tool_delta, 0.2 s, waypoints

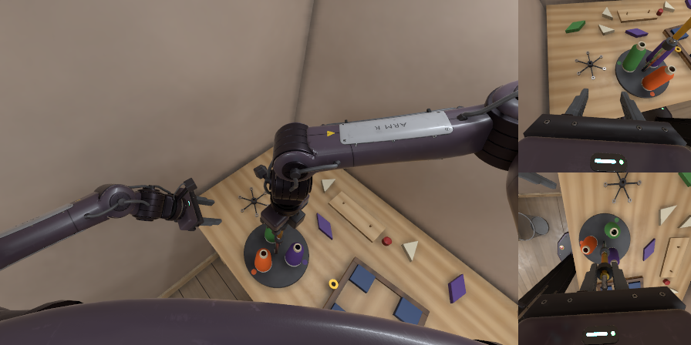R 59 583 239, 0 100 0, 72 0 69, 25. L -139 672 318, 60 75 26, 41 -1 -91, 59. Base. Camera 828, 0 82 57, 100 0 0

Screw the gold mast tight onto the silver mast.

R500500503500501553475 L500499500500500500500 B500500500
